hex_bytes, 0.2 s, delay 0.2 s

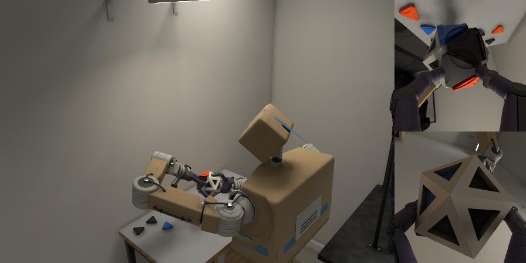R 14 829 1345, -79 -39 -47, 42 -91 3, 87, tips 0 -52 145, 0 52 146. L -29 784 1316, 58 64 51, -58 -11 80, 43, tips 0 30 146, 0 -29 146. Base. Camera 1020, -2 38 93, 100 5 0

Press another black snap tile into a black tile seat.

8008008008008008006DE80080080080080080080B8097F1800800800C80800800800800800800800800800
